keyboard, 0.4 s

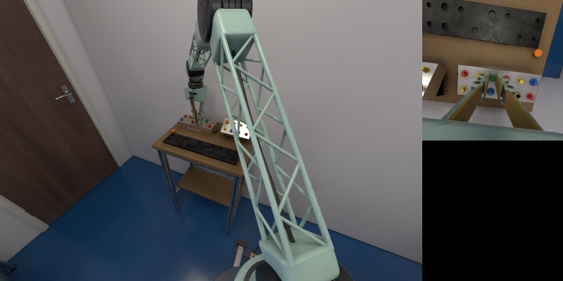R -93 561 913, 0 100 0, -91 0 41, 19. Base. Head -21 39. Camera 1523, 0 63 78, 100 0 0

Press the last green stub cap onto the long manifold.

> f5 x3
